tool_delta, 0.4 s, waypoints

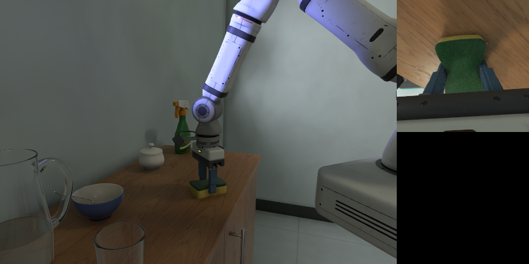R 28 337 779, 1 100 0, -43 0 90, 48. Camera 358, 0 22 97, 100 0 0

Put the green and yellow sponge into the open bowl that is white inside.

R507550499500500500498
